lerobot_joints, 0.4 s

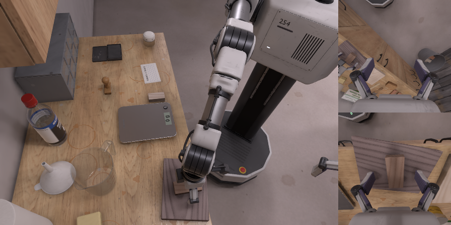R joints 104 -18 43 5 -61 60, 704 -53 41, 0 0 -100, 71 71 0, 96. L joints 149 0 96 0 -53 0, 564 249 255, 0 0 -100, 0 100 0, 96. Torso joints 730. Camera 940 -10 764, -49 -29 -82, -58 82 5
{"right_j1.pos": 104.0, "right_j2.pos": -18.1, "right_j3.pos": 42.6, "right_j4.pos": 4.9, "right_j5.pos": -60.8, "right_j6.pos": 60.2, "right_grip.pos": 100, "left_j1.pos": 149.1, "left_j2.pos": 0.0, "left_j3.pos": 95.8, "left_j4.pos": 0.0, "left_j5.pos": -53.1, "left_j6.pos": 0.1, "left_grip.pos": 100, "t1.pos": 730.0}

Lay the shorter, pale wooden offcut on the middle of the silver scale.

{"right_j1.pos": 115.6, "right_j2.pos": -17.2, "right_j3.pos": 58.4, "right_j4.pos": 8.7, "right_j5.pos": -56.4, "right_j6.pos": 48.2, "right_grip.pos": 100, "left_j1.pos": 149.1, "left_j2.pos": -0.1, "left_j3.pos": 95.9, "left_j4.pos": 0.0, "left_j5.pos": -53.1, "left_j6.pos": 0.1, "left_grip.pos": 100, "t1.pos": 729.9}
